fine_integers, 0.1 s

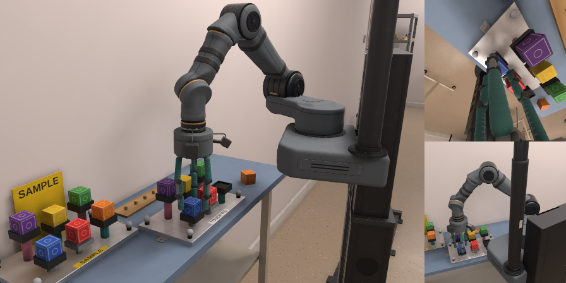R 362 235 86, 0 1 -100, 97 -24 0, 58. Base. Camera 46 1133 543, 27 -92 -29, -96 -28 0
36242,23547,8606,-24691,-19387,-96,5815,0,0,0

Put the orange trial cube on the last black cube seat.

36030,22634,12494,-24865,-19166,-90,6115,3,6,0
